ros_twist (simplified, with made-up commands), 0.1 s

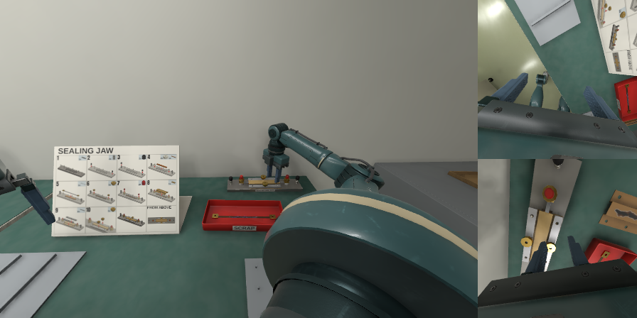R 335 -625 909, -1 0 -100, -94 35 1, 40. L 479 43 1087, 0 0 -100, 0 -100 0, 110. Base. Head -51 28. Camera 86 -71 1310, 55 -69 -47, -78 -63 0

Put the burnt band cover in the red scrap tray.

right_twist: {linear: {x: -0.184, y: 0.075, z: 0.004}, angular: {x: 0.04, y: 0.02, z: 1.07}}
right_gripper: {position: 0.040}
left_twist: {linear: {x: 0.000, y: 0.000, z: 0.000}, angular: {x: 0.00, y: 0.00, z: 0.00}}
left_gripper: {position: 0.110}
cmd_vel: {linear: {x: 0.000, y: 0.000}, angular: {z: 0.00}}
head: {pan: 0.00, tilt: 0.00}
